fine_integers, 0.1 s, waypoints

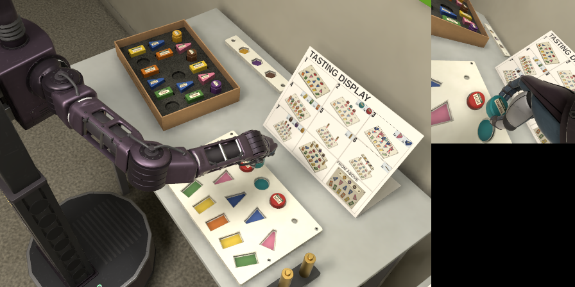R 411 -508 93, 0 1 -100, 94 33 0, 38, tips 13 14 105, 20 65 105, 5 65 105, -9 35 47, -18 35 43. Base. Camera -200 -978 1119, 43 45 -78, 73 -69 0
41084,-50837,9340,-18110,-25594,-47,3836,1288,1412,10456,1975,6520,10524,531,6497,10535,-880,3521,4682,-1847,3521,4270,0,0,0

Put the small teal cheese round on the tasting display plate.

40526,-54210,5726,-18124,-25633,48,2397,1401,3172,10050,1886,5684,10329,527,5457,10222,-851,3494,4703,-1813,3522,4260,-36,26,6
